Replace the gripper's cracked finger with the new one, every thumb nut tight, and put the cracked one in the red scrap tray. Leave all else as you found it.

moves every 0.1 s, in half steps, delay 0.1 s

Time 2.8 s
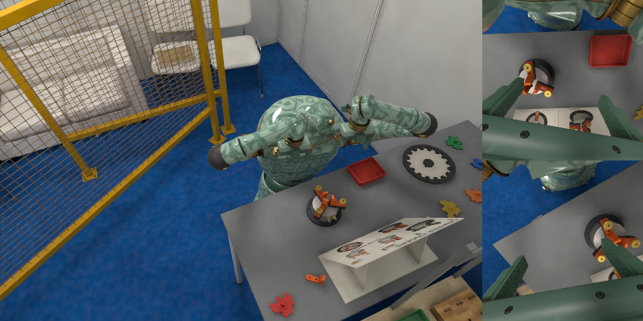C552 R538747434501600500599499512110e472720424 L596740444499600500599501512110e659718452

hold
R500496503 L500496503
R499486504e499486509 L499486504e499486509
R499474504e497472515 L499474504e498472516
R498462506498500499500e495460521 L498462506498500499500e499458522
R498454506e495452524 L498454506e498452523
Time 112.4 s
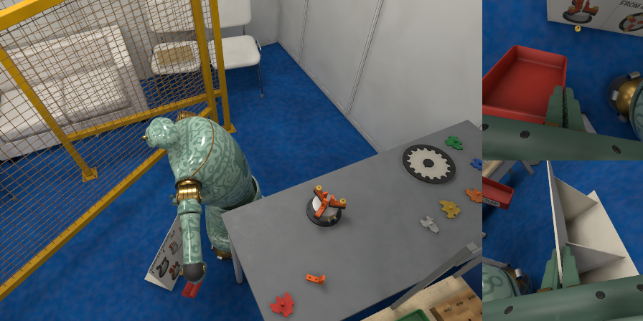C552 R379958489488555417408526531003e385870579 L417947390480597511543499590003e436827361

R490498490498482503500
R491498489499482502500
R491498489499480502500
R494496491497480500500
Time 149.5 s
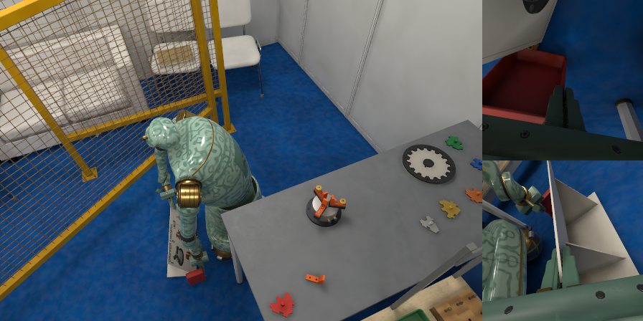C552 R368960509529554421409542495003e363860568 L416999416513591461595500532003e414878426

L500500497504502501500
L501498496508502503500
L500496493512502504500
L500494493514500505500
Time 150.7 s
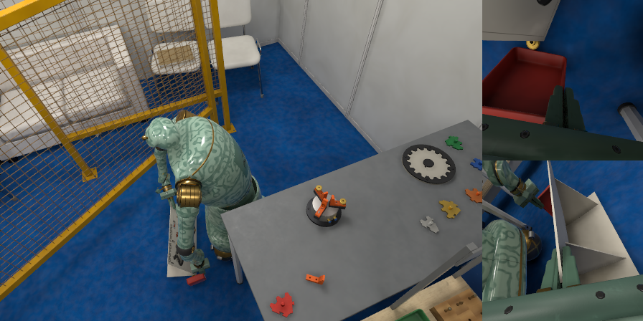C552 R368960509529554421409542494003e363860568 L417998410505599486595499532003e414873406

hold
hold
L500500497506500502500
L500498493512500504500
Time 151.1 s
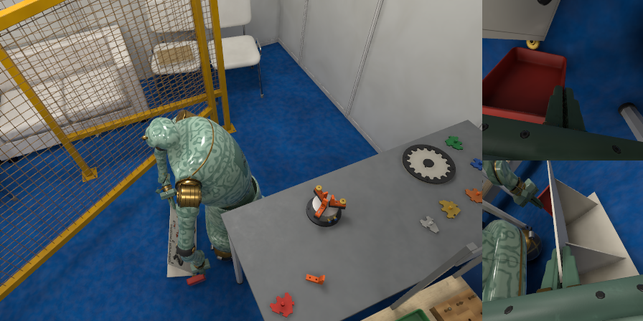C552 R368960509530554421409542494003e363860568 L418998410505599487595500531003e414873405

L501498491516500505500
L503498492515500503500
L503500492512502504500
L504500495509502504500
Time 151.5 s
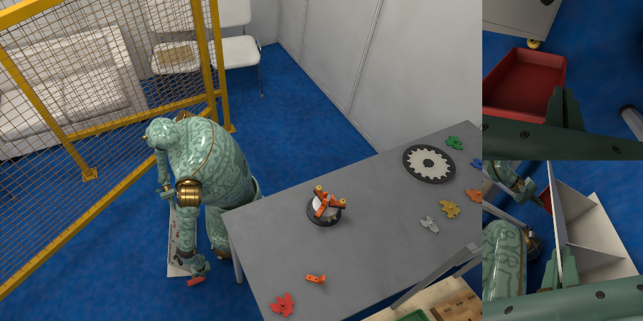C552 R368960509530554421409542494003e363860568 L418998408502600496595499532003e416872402

L502498497
L500498500
hold
L500500500502500501500
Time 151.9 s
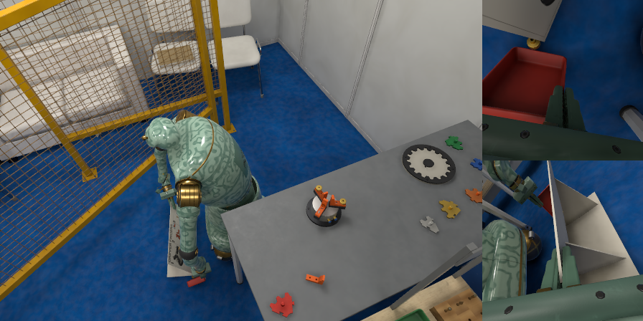C552 R368960509530554421409542494003e363860568 L418998407501600500595499531003e418872401

hold
hold
hold
L499498502503502500500
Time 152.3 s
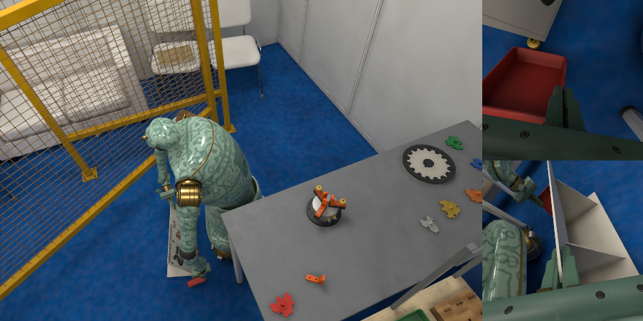C552 R368960509530554421409542494003e363860568 L418998407500600500595500531003e419872401

L499496502
L499496504504500501500
L499498504
hold
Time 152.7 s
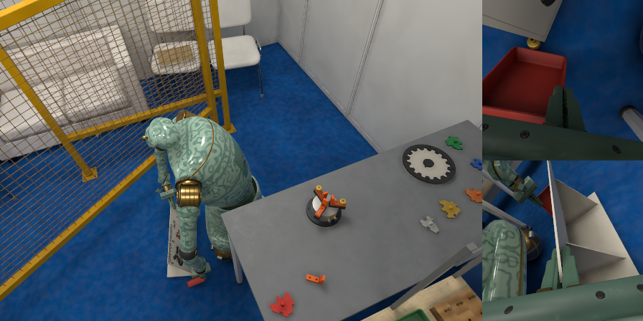C552 R368960509530554421409542495003e363860568 L418998407501600501595499531003e418871400

hold
hold
L499498502506502502500
L500498500509502504500
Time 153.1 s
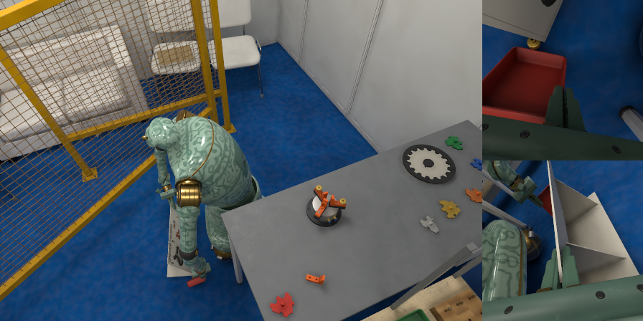C552 R368960509530554421409542495003e363860568 L418998407500600501595499532003e418871400

L501500498510502503500
L501500498510502503500
L501500498510500503500
L503500500508500503500
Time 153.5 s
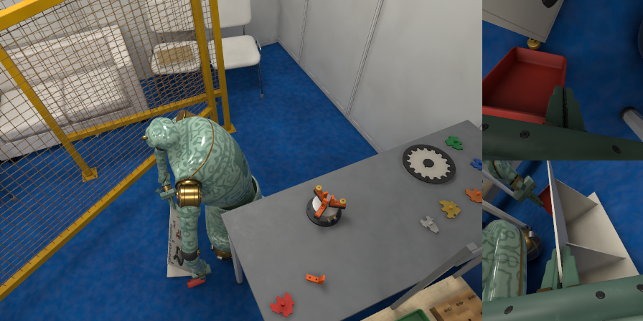C552 R368960509529554421409542495003e363860568 L418998407499600507595499531003e421871399

hold
L502498501
L500498500503502500500
hold
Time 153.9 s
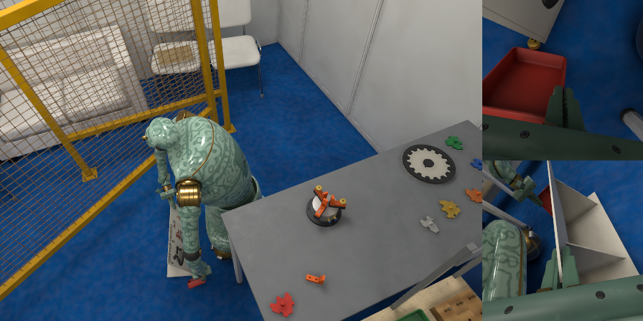C552 R367960509530554421409542495003e363860568 L419998406498600509595499531003e423871399

hold
hold
R502494497
R502492497
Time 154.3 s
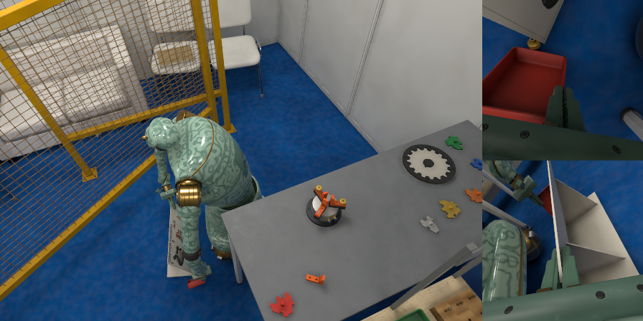C552 R367960509530554421409542495003e363860568 L419998406498599510595499531003e422871399

R502488497
R501486498
R500486500494500498500
R500486503
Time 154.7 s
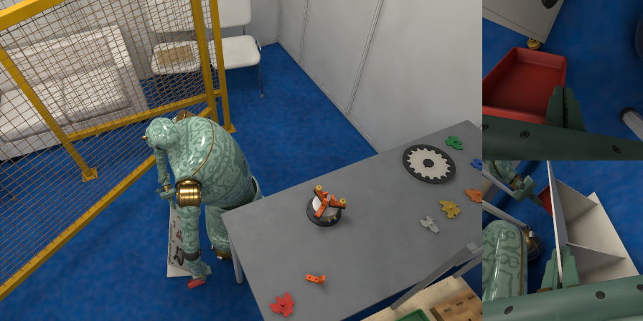C552 R368958509529555421409542495003e362859569 L419998406498599510595499531003e422871399

R500486503
R502486501492500497500
R503488500
R501488498
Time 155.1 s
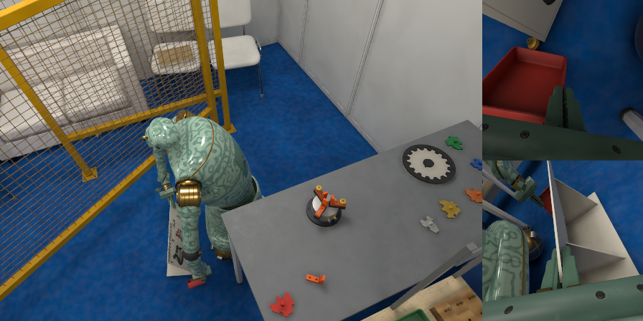C552 R367957509530554421409542495003e361857570 L419998406498599510595499531003e422871399

R500490500
hold
R501496498493502500500
hold
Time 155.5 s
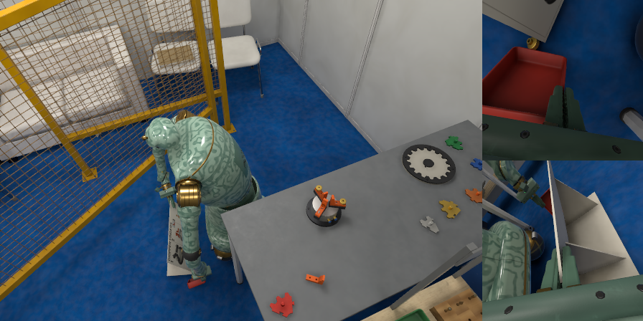C552 R367956510530553421410542494003e360857571 L419998406498599510595499531003e422871399

hold
R501494498
hold
R502492497
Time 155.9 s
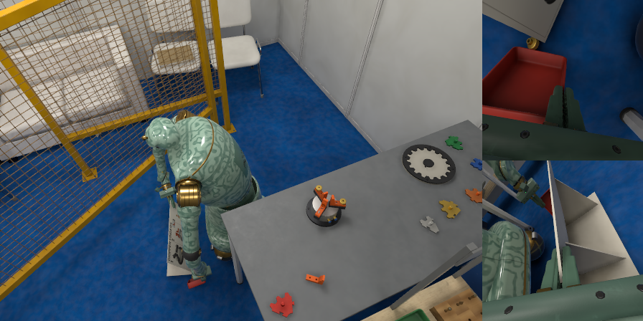C552 R367956510530553421409542494003e361857571 L419998406498599510595499531003e422871399

R502488497
R501486496
R502488497
R503490500
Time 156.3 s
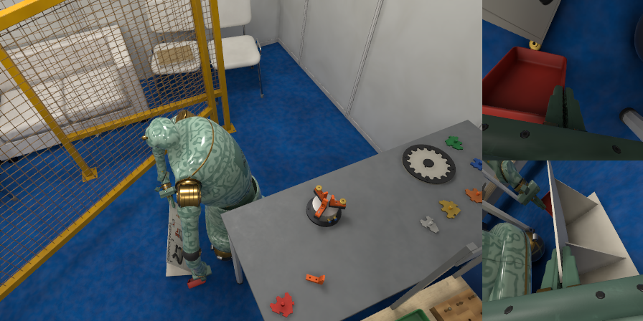C552 R367954509529552420409542494003e360856572 L419998406498599511595498531003e422871399

R501488498
hold
R501494498498500499500
hold
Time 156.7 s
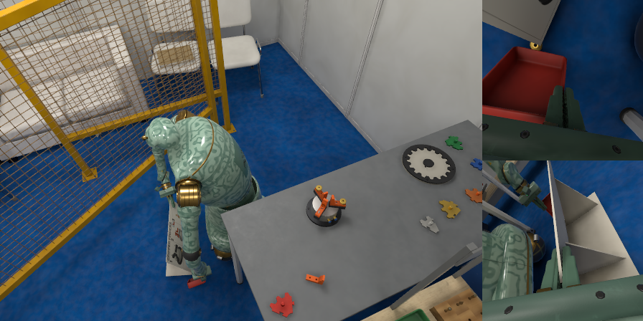C552 R368953509529552420409542494003e359855573 L419998406498599511595499531003e422871399

hold
R503498507 L502498494
R504498515 L503498490499500502500
R504502522 L502498494491500499500
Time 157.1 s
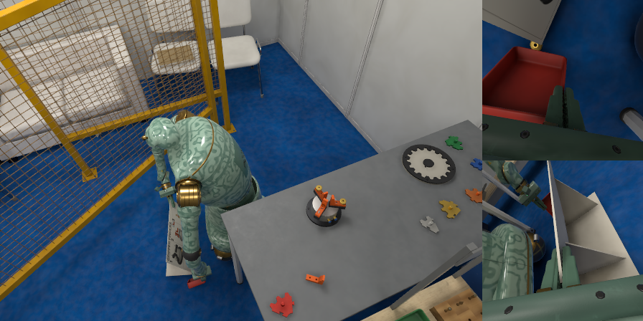C552 R368953509529553420410542495003e359855573 L419998406498599511595498531003e422871399

R502506524 L498498506482500494500e461498506
R503514520 L494498518473500493500
R505518511 L492498521469500492500
R506516502 L492500524467500491500
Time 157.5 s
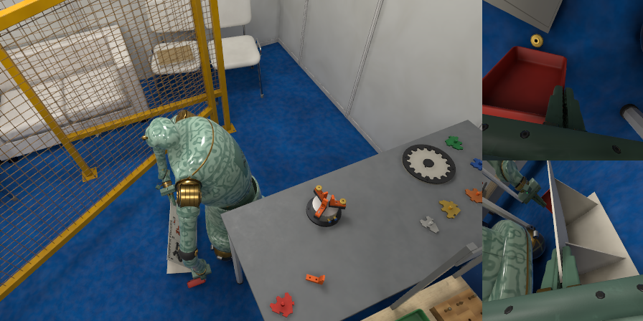C552 R368955514529553420410542495003e361856574 L418998407501600500595499531003e417871401

R504512501 L490502527467502488500
R503506500 L492504529468502489500e488520568
R501502498 L493506527471500492500e505522568
L498506523477500494500
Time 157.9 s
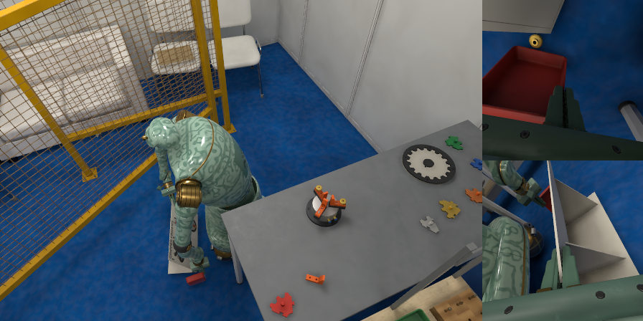C552 R369959514529553420410542495003e363859572 L416998411508597477595500531003e409874412

L497504518484500495500
L497500510491500496500
hold
hold
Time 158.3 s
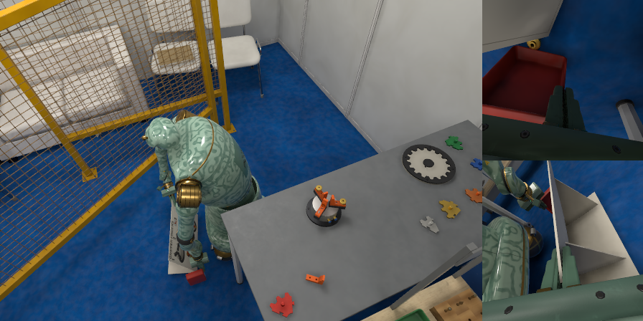C552 R369959514529553420410542495003e364859572 L416999415512593465595500532003e411877423

L500500500
hold
hold
R503496492
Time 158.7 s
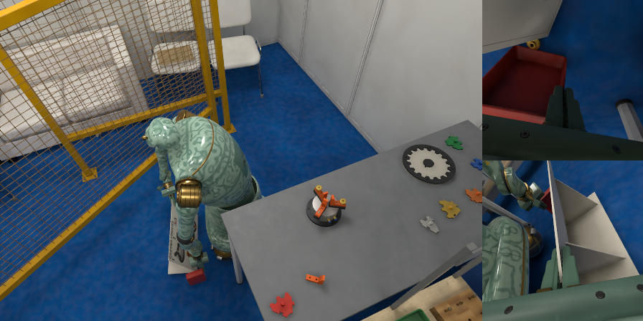C552 R369959514529553420409542495003e364859572 L416999415512593465595500532003e411877423

R505498486
R505498484
R504496488
R504496491
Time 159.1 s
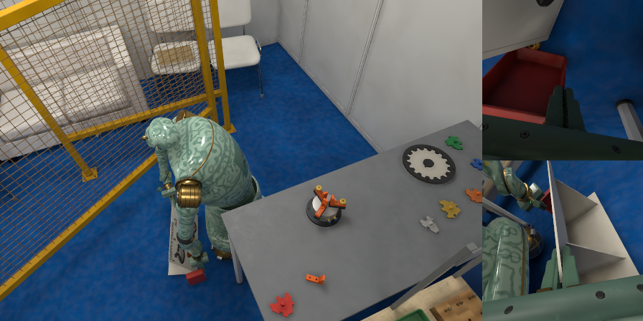C552 R369959512529553420409542495003e364860571 L416999415512593465595500532003e411877423

R503494492
R505494494
R502492494
hold
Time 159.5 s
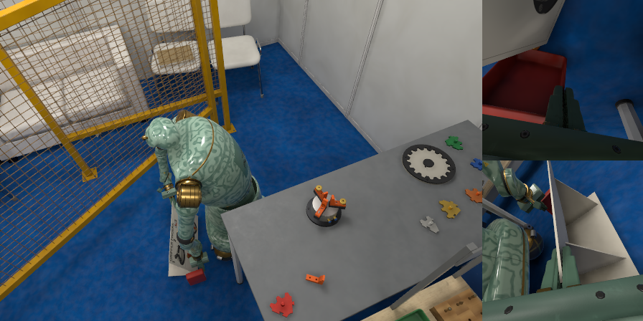C552 R370959510529553421409542495003e363860570 L416999415512593465595500532003e411877423

R502492497
hold
R501494498
hold
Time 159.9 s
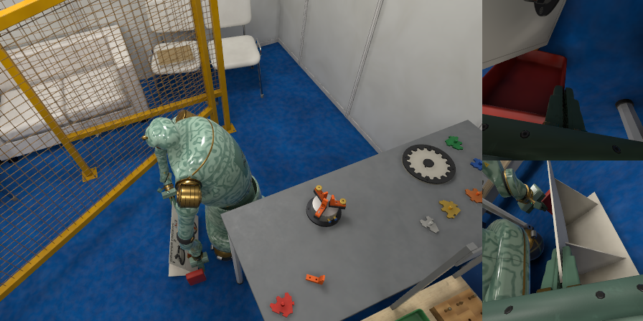C552 R370959510529553421409542495003e363859570 L416999415512593465595500532003e411877423

hold
hold
R502494497
R502492494
R502490494
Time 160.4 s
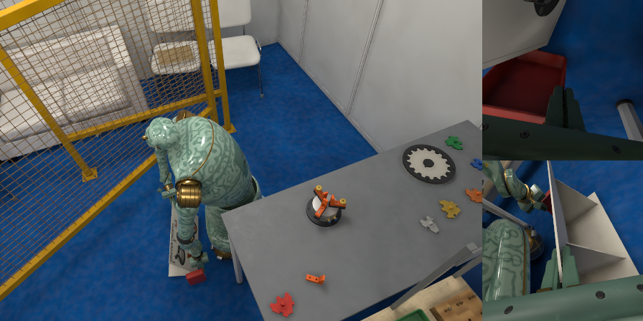C552 R370958509529554421409542495003e363859570 L416999415512593465595500532003e411877423

R502488497
R502488497
R502488497e500498510
Re504500508
